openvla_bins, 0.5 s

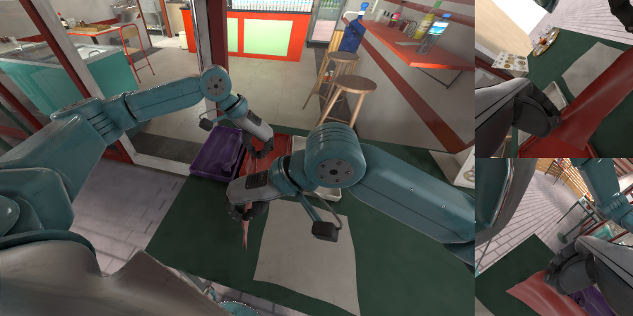R 15 123 377, -3 69 72, -98 -17 13, 0, tips 18 44 122, 22 58 125, 5 54 125. L 53 -10 504, 1 66 75, -98 -16 15, 0, tips 13 -45 121, 17 -57 125, 4 -54 122. Base. Head 28 46. Camera 535, 0 -69 -72

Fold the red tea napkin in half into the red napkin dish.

132 98 148 133 121 145 0 128 128 128 128 127 128 128 128 128 135 99 148 161 137 125 0 128 128 128 128 128 128 128 128 128 128 128 128 128 128
